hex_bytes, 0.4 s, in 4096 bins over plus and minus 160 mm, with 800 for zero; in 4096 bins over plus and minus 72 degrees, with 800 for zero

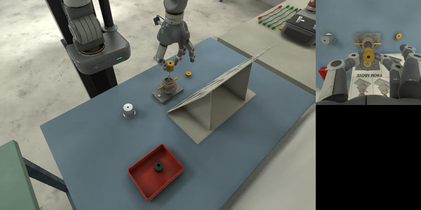R 54 448 554, 0 100 0, 82 0 57, 27, tips 0 -26 176, 30 95 176, 0 24 178, -30 95 176. Camera 631, 0 80 60, 100 -1 0

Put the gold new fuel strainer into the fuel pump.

8017EC84B800800800EB5800800800800800800800800800800800800
